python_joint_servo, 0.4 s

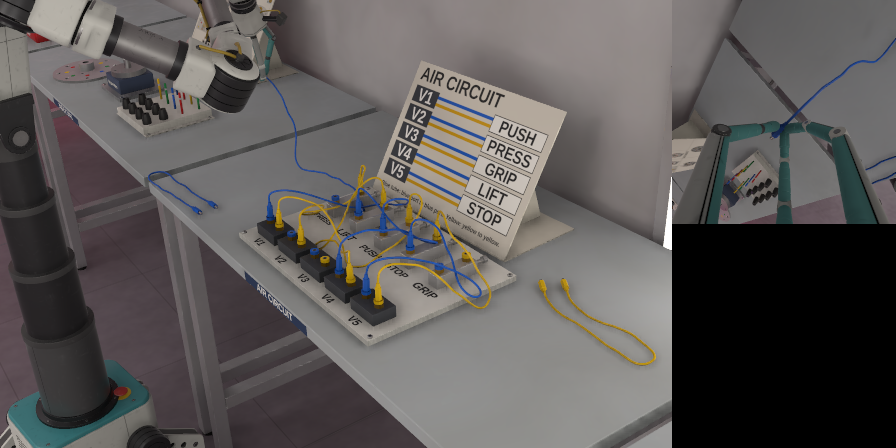R joints 53 31 -57 111 54 -90 -123, 612 -36 193, 28 25 -93, -95 -9 -31, 5, tips 0 -14 198, 6 4 197, -4 3 198. Torso joints 518. Base. Camera -545 -1766 902, 54 69 -48, 76 -64 -7
arm.servo_j([0.921, 0.535, -1.003, 1.937, 0.939, -1.567, -2.143])
arm.gripper.move(0.005)
arm.move_thumb(0.000, -0.014, 0.198)
arm.move_index(0.006, 0.004, 0.197)
arm.move_middle(-0.004, 0.003, 0.198)
torso.move(0.518)
base.move(0.000, 0.000, 0.000)

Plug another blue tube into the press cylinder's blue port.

arm.servo_j([1.057, 0.537, -0.958, 2.089, 0.976, -1.651, -2.143])
arm.gripper.move(0.013)
arm.move_thumb(0.001, 0.008, 0.189)
arm.move_index(-0.009, -0.012, 0.188)
arm.move_middle(0.006, -0.014, 0.190)
